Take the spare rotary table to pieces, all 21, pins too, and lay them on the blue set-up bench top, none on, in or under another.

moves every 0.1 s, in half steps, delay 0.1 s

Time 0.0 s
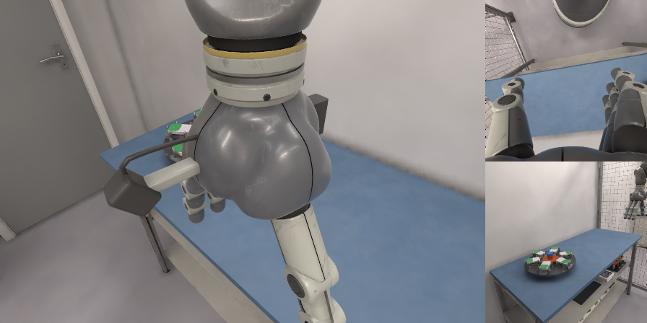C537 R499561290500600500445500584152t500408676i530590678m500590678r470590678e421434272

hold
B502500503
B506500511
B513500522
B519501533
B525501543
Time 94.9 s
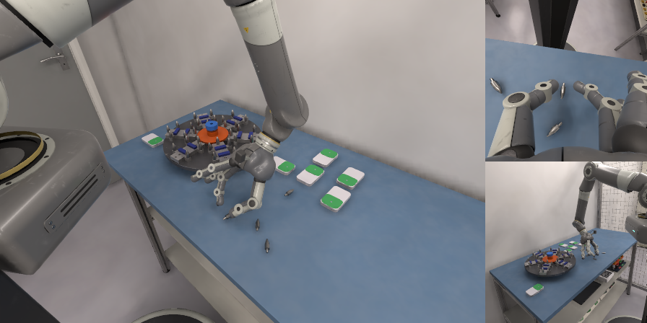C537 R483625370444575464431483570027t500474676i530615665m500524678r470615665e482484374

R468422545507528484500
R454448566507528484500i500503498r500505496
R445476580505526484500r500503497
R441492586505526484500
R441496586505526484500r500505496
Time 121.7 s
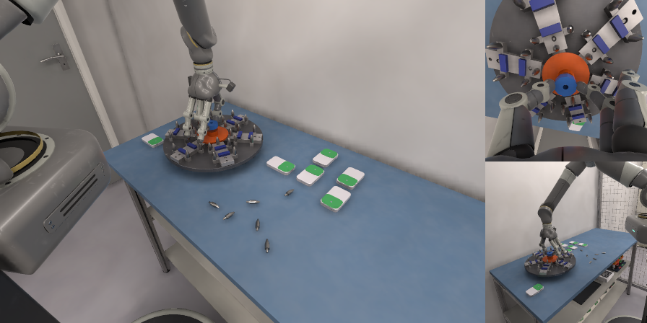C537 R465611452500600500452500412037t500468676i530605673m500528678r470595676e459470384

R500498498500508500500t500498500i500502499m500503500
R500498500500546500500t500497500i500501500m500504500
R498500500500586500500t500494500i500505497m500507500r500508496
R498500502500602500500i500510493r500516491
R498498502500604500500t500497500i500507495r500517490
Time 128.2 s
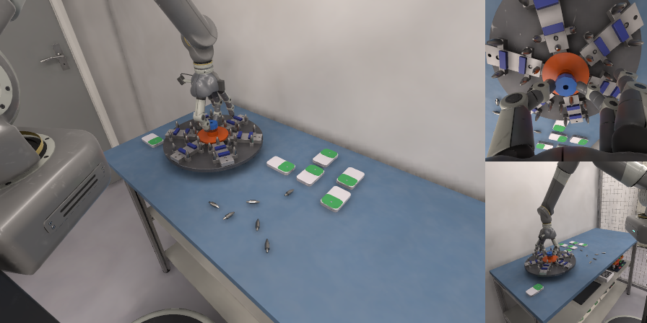C537 R465611452500600500534500594035t500469676i530595676m500527678r470595676e427469396

R500498500500398500500e536494487
R500500498498398500500
R500498498498398500500
R500498500500398500500
R500500498500398500500
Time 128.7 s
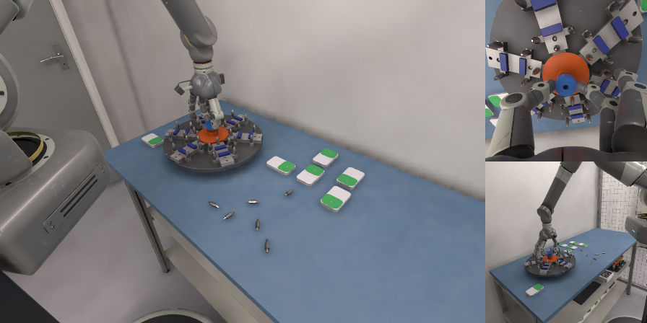C537 R465610452500600500438500579035t500469676i530594676m500527678r470595676e438467392

R500498498500398500500
R498498498498398500500
R500500498498398500500
R500500498500398500500
R500498498500398500500e530504487
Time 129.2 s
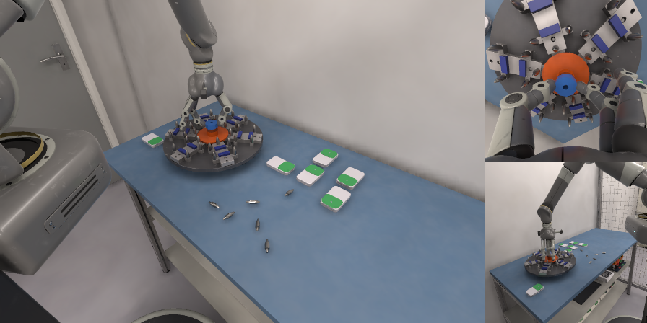C537 R465610452500600500402500480035t500469676i530594676m500527678r470595676e452468387

R500500498500398500500
R500500498500398500500
R500498498500404500500
R500498498500442500500
R498500498500482500500
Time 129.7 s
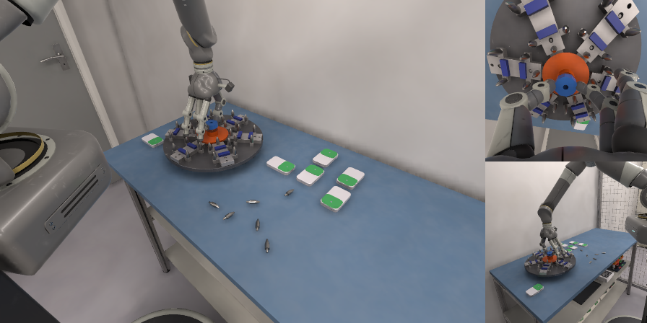C537 R465610452500600500450500414035t500469676i530594676m500527678r470595676e459469384

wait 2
R500498498t500506498m500491497
Rt500499500m500499500
Rt500499500m500501500
R500498498500508500500t500498500m500503500
R498498500500546500500t500497500m500504500
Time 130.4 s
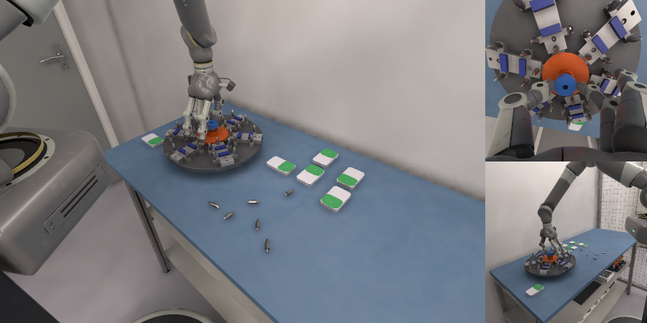C537 R465610452500600500452500412038t500467676i530594676m500528678r470595676e459470384

R498498500500586500500t500494500i500509496m500507500r500509496
R498498500500602500500t500494500i500517491m500506500r500517491
R500500502500604500500i500517490r500517490
R500500502500604500500t500499500i500515490m500502500r500516489e457492518
R500500500500604500500i500513490r500514489
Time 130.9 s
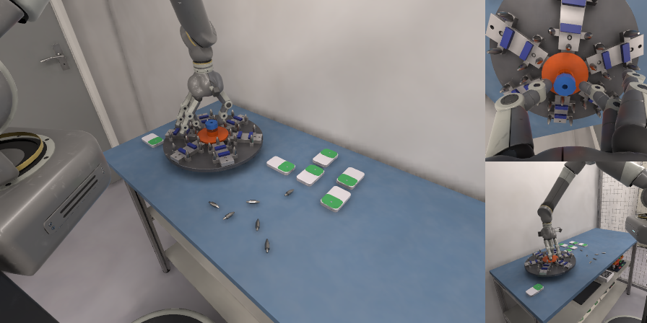C537 R465610452500600500405500469052t500460676i530609669m500536678r470609669e453468386

R500500500500604498500t500501500i500511491r500511492
R500500502500604498500
R500498502500604500500i500504497r500503498
R500498500500604500500
R502500500500604500500
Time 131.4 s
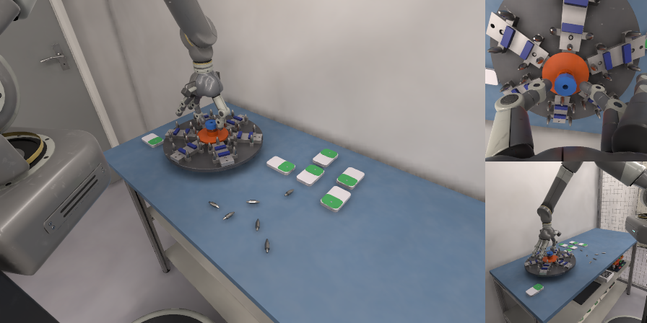C537 R465610452500600500425500566052t500461676i530624657m500536678r470624657e441467391

R500500500500604500500
R500500500500602500500
R502500500500602500500
R502500500500604500500
R500500498500604500500e453512516
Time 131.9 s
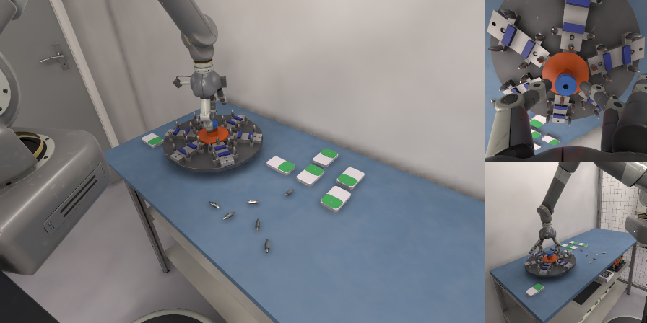C537 R465610452500600500527500596052t500461676i530625657m500536678r470624658e428468396

R500500498500602500500
R500500500500602500500
R500500500500604500500
R500500498500604500500
R500500498500602500500
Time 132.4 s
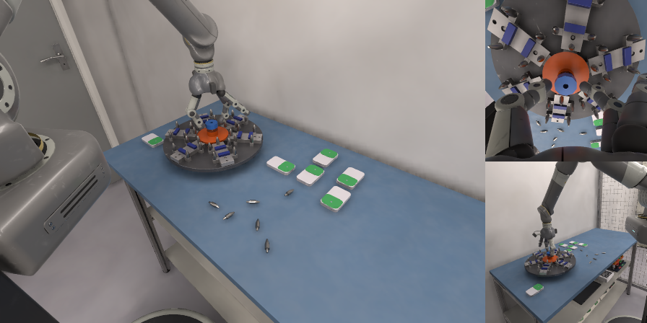C537 R465610452500600500597500526052t500461676i530625657m500536678r470624658e416473400

R500502498500602500500
R500500500500604500500
R500500498500604500500
R498500498500604500500e448536514
R498500500500604500500
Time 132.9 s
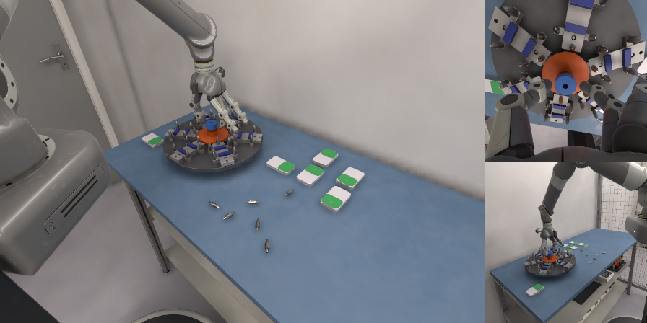C537 R465610452499600500573501431052t500461676i530625657m500536678r470624658e403481403

R498502502500602498500
R500502500500602500500
R500500498500604500500
R500500500498604500500
R498500500500604500500
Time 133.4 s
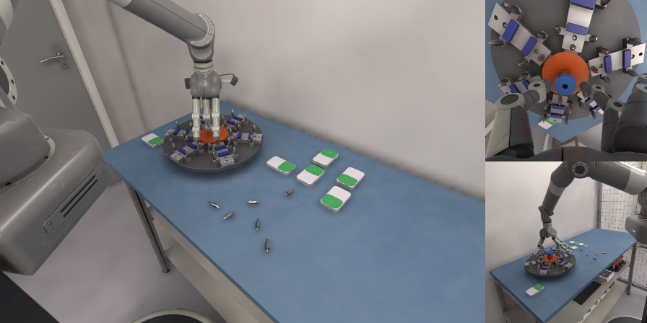C537 R465610452500600500479500402052t500461676i530625657m500536678r470624658e392492406

R500502500500596500500
R500500500500558500500
hold
hold
hold
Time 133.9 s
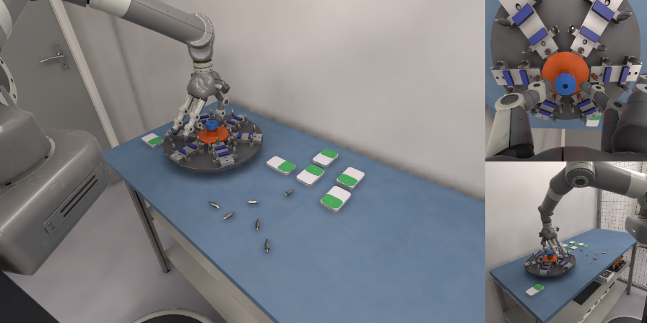C537 R465610452500600500429500429052t500461676i530625657m500536678r470624658e388497407

R500502500500500500500t500506500m500495500
hold
R500502500t500506500m500495500
Rt500501500m500495500
R500500498m500495500
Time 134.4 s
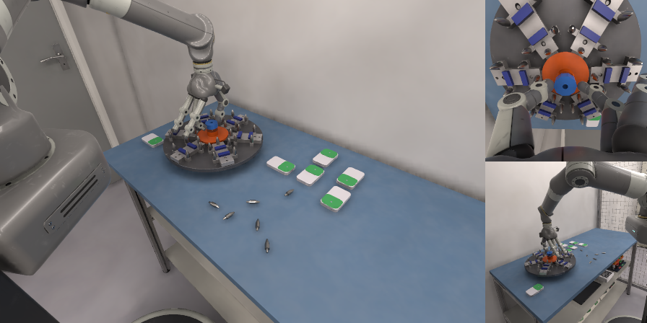C537 R465610452500600500430500429042t500465676i530625657m500531678r470624658e388497407

R500500498500498500500m500499500
R500500500500488500500t500509498i500499501m500490497r500499501
R500500500500472500500t500517495i500495504m500480493r500496504
R502500500500440500500t500522493i500491507m500472489r500492507
R502498498500412500500i500492506r500491507
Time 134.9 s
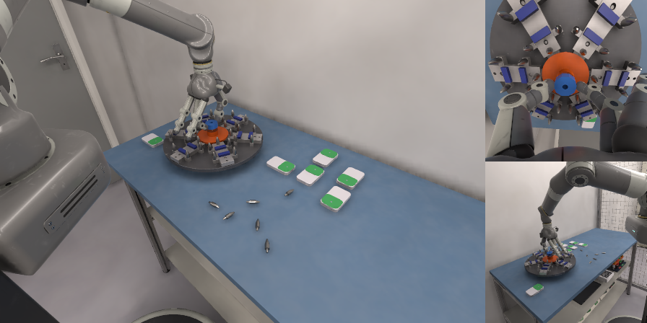C537 R465610452500600500438500422037t500467676i530623659m500528678r470623659e389496407

R502498498500400500500t500520494i500492506m500472490r500492506
R502498498500398500500i500492505r500492506
R502498498500396500500i500492505r500492505e532466493
R500498498500396500500i500492505
R500498500500398500500i500492505
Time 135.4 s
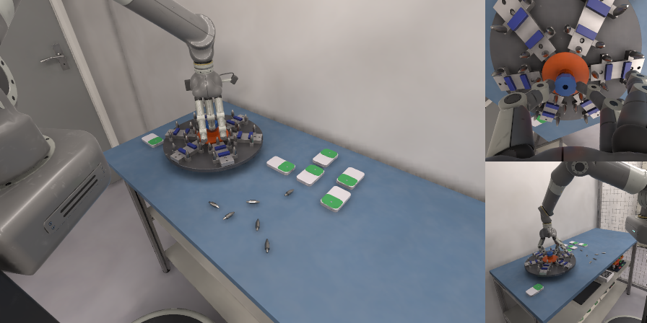C537 R465610452500600500528500404036t500468676i530609668m500527677r470610669e398485405

R500498500500398500500i500492505r500494503
R500498500500398500500i500491504r500493504
R500498500500398500500
R500498500500398500500i500495502r500495502
R500498500500398500500
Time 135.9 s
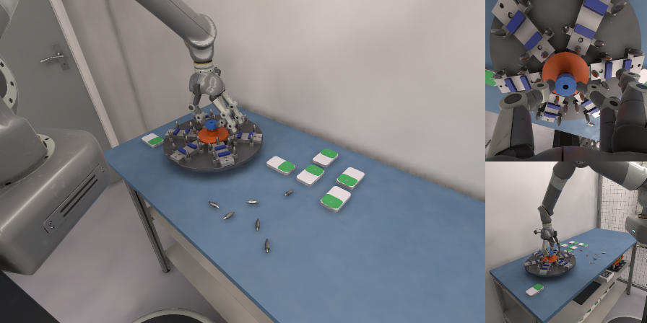C537 R465610452500600500596500472036t500468675i530597675m500528678r470600674e410476402

R500498500500398502500
R500498500500398502500r500497501
R500498500500398500500
R500498500500398500500
R500498500500398500500
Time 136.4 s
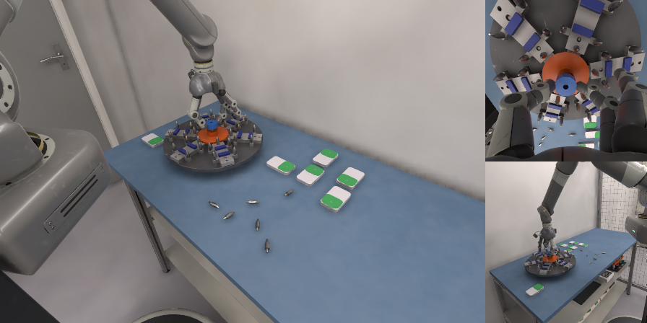C537 R465610452500600500575500566036t500469675i530595676m500528678r470595676e422470398

R500498500500398502500
R498498500500398502500e538492487
R498498498500398500500
R498498498500398500500
R498498498498398500500
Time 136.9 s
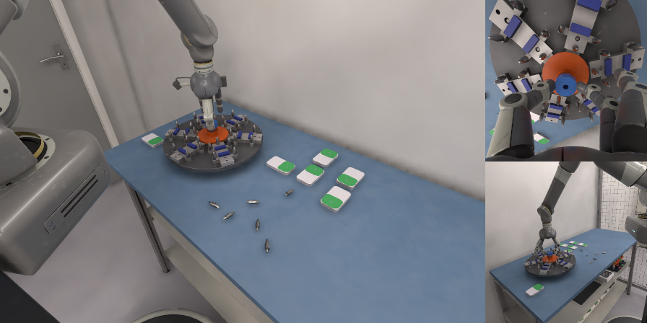C537 R465610452500600501483500599036t500469675i530595676m500528678r470595676e433467394

R498498498498398500500
R498498498500398500500
R498498498500398500500
R498498498500398500500
R500498498500398500500
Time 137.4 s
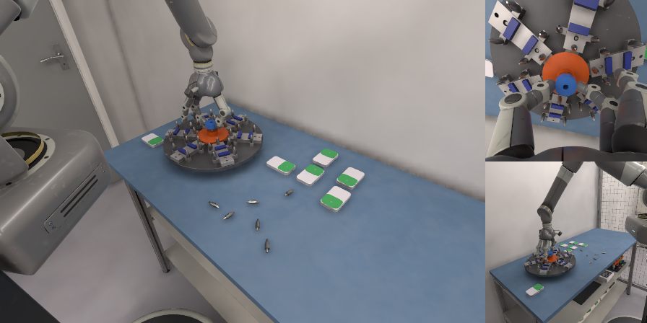C537 R465610452500600500408500539036t500469676i530595676m500528678r470595676e445467390

R500498498500398500500
R500498498500398500500
R500498496500398500500e528504489
R500498496500398500500
R500500498500406500500
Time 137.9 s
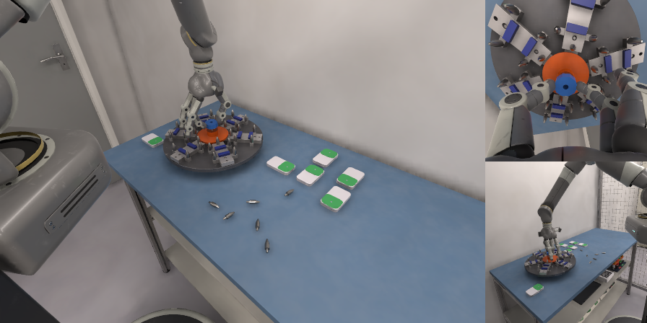C537 R465610452500600500418500442036t500468676i530595676m500528678r470595676e455468385

R500498498500442500500
R500496498
hold
R500498500
hold
